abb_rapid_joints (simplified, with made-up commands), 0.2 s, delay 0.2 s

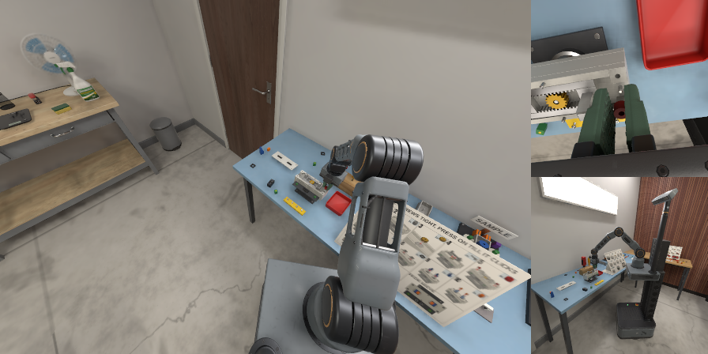R joints 4 44 94 0 43 32, 555 -34 949, -1 0 -100, -58 -81 0, 13. Torso joints 594. Base. Camera 16 179 1617, 63 10 -77, 16 -99 0
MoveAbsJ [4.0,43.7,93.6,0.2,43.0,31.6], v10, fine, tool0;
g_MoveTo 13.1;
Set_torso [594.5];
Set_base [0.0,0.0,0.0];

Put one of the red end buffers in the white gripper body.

MoveAbsJ [4.0,45.6,93.5,0.3,40.9,31.5], v40, fine, tool0;
g_MoveTo 0.0;
